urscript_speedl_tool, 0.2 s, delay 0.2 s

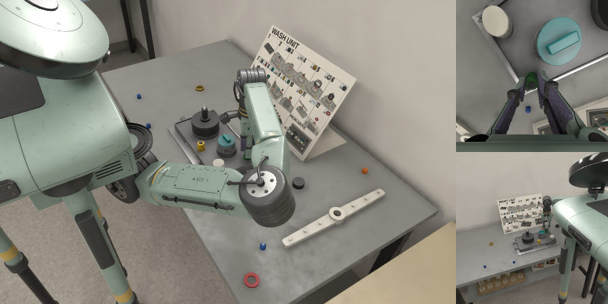R 59 758 802, 0 100 0, -3 0 100, 21. Base. Camera 824, 0 69 72, 100 0 0

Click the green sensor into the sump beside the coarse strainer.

speedl(in_tool([-0.003, 0.001, -0.007, 0.00, 0.00, 0.00]), a=5)
rq_move(225)
set_base([0.000, 0.000, 0.00])
